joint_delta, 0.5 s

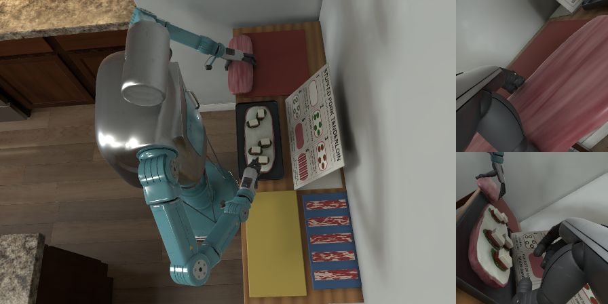R joints 14 64 -63 115 13 7 9, 328 -146 951, 44 38 -81, 22 83 51, 23, tips 17 20 107, 17 74 108, 6 44 74. L joints -32 53 -5 100 3 -9 44, 328 428 860, 26 2 -97, -96 13 -25, 96, tips 17 24 116, 22 -115 119, 1 -109 120. Torso joints 452. Base. Camera 288 -636 2367, -4 39 -92, 99 -11 -9

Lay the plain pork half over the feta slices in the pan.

R319456653346513787390499t500500500i499499500m500500500 L500499500500500499500500t500500500i500500500m501502500 B500500500
